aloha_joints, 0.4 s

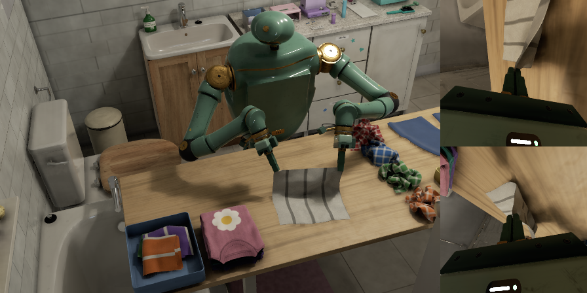R joints 55 38 -44 136 82 -122 -136, 482 -132 120, 56 23 -80, -78 48 -41, 2. L joints 71 36 -60 119 73 -96 -11, 558 92 118, 57 -29 -77, -73 24 -64, 2. Torso joints 239. Base. Camera 1690 -588 1243, -77 16 -62, 26 96 -7
[1.233, 0.636, -1.053, 2.073, 1.279, -1.681, -0.193, 0.02, 0.956, 0.657, -0.776, 2.382, 1.429, -2.124, -2.369, 0.01, 0.239, 0.000, 0.000, 0.000]

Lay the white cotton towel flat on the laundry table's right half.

[1.166, 0.680, -1.085, 2.143, 1.256, -1.692, -0.130, 0.03, 0.879, 0.648, -0.822, 2.418, 1.390, -2.144, -2.349, 0.03, 0.239, 0.000, 0.000, 0.000]
